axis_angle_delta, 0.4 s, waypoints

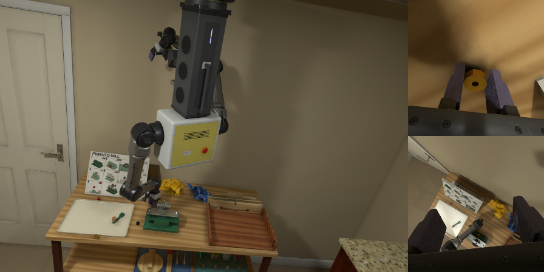R 450 -10 997, 58 5 -81, 14 -99 4, 94. L 270 25 17, 0 0 -100, 97 25 0, 31. Base. Camera -1129 753 1315, 72 -55 -42, -54 -82 16

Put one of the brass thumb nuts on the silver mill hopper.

right position: 0.0 0.0 0.0
left position: 0.0 0.0 0.2; rotation: 0.04 -0.73 -0.68 0.3; gripper: 0.0
